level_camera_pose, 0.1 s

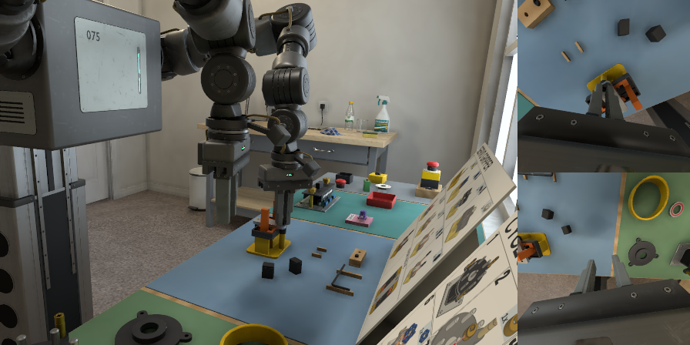R -44 201 577, 0 100 0, -19 0 -98, 30. L 65 286 786, 0 100 0, -95 0 -33, 7. Base. Camera 361, 1 23 97, 100 -4 0
R489550394500600500481500402030 L516571447500600500405500467007 B500500500

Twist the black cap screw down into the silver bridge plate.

L516572447500600500400500493000
